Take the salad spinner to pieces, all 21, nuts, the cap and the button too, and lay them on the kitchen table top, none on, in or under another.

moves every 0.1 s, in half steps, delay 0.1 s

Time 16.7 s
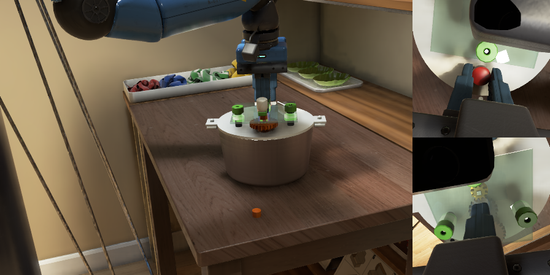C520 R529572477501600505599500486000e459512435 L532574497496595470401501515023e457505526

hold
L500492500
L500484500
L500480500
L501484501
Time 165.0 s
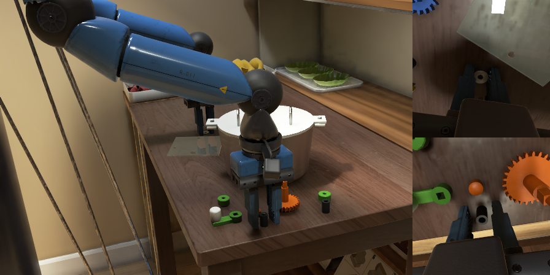C520 R523608429500600500596500526028e451513428 L497609549500600500404500474018e428513534

L500500500500500500500
hold
L501496499
L500488500
L500466497500502500500
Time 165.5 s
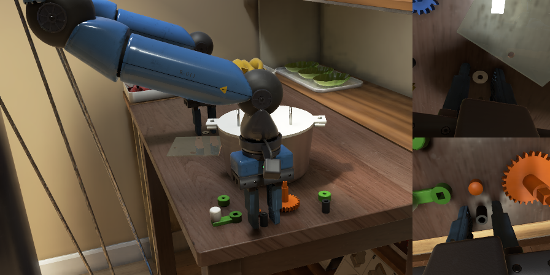C520 R523608429500600500596500526028e451513428 L497609548500600500404500473029e427513533

L502434491500506500500
L508412477500510500500
L515404457500514500500
L523408437499514501500
L532418421499512501500
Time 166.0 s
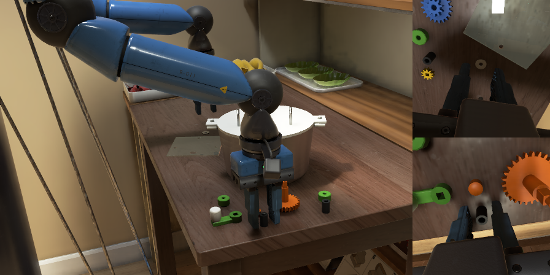C520 R522608429500600500596500526028e451513428 L499588541501600500402501481029e421513532

L536434408499514501500
L538448399499514501500
L539458395500514500500
L541466391500514500500
L541476388499512501500
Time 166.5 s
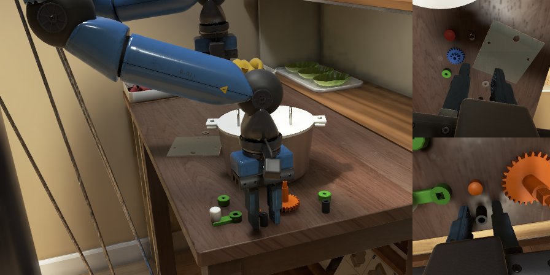C520 R523608429500600499596500526028e451513428 L509572515501600501400501494029e432512529

L543482388497512500500
L545486386497514500500
L543488385499514501500
L541492388500514500500
L539496392499512499500
